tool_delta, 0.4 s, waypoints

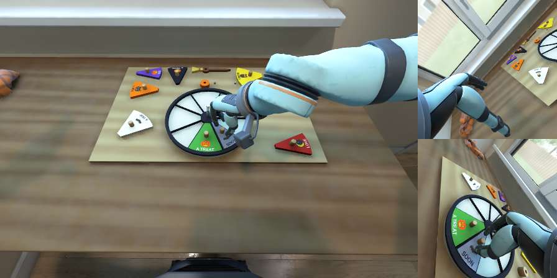R 32 326 242, 0 100 0, -66 0 75, 15, tips 13 20 105, 13 58 105, 6 37 61. L -363 111 184, 0 100 0, 0 0 -100, 81, tips 13 10 103, 18 -89 104, 3 -90 105. Base. Head 0 35. Camera 1152, 0 84 54, 100 0 0

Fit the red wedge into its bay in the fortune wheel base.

R480473469500500503501t500500500i499501500m500499501 L500500500 B500500500
